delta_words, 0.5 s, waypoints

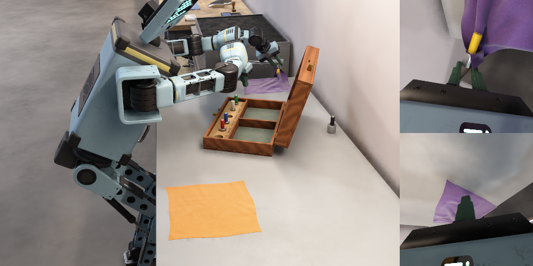R 186 758 1924, 27 93 26, -71 1 71, 0. L 368 736 2116, 58 77 24, -81 53 26, 23. Base. Camera 794, -2 47 88, 100 4 0

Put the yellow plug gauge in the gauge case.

R right 13 down 15 away 13 tipaway 2 tipright 1 L right 0 tipaway 0 close 10 B500500500
